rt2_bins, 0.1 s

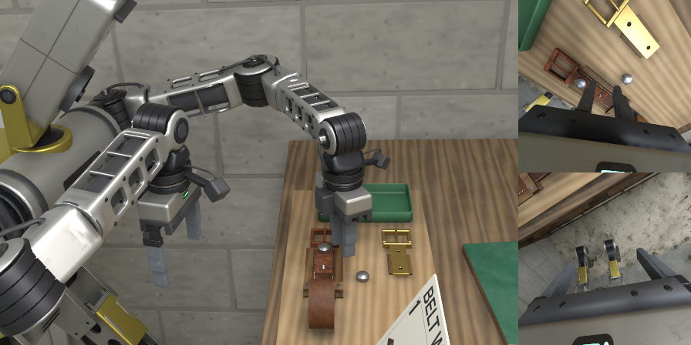R 330 -117 162, 0 0 -100, 0 -100 0, 110. L 533 97 67, 0 0 -100, 65 -76 0, 30. Camera 740 -880 764, -30 82 -48, 95 31 -6

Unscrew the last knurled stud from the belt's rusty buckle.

0 128 128 128 128 128 128 0 124 130 127 128 128 89 184
